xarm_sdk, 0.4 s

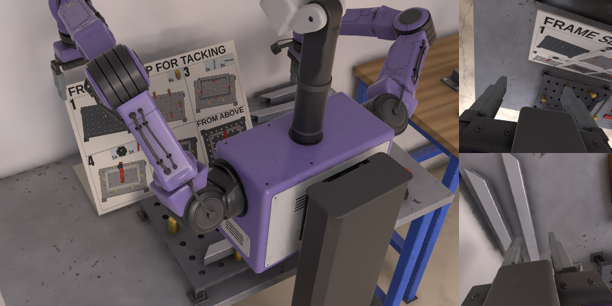R 525 -408 133, 0 0 -100, -99 16 0, 44. L 519 275 376, 0 0 -100, 0 -100 0, 94. Base. Camera -631 675 1226, 61 -44 -66, -56 -83 3
right.set_servo_cartesian([524.5, -407.5, 133.2, -179.9, 0.0, -99.4])
right.set_gripper_position(396)
left.set_servo_cartesian([519.0, 275.1, 375.7, -180.0, -0.1, 0.0])
left.set_gripper_position(850)
base.move(0.0, 0.0, 0.0)

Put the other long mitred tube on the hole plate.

right.set_servo_cartesian([535.0, -410.1, 110.4, -179.9, 0.0, -99.4])
left.set_servo_cartesian([518.8, 275.1, 375.8, -180.0, -0.1, 0.0])
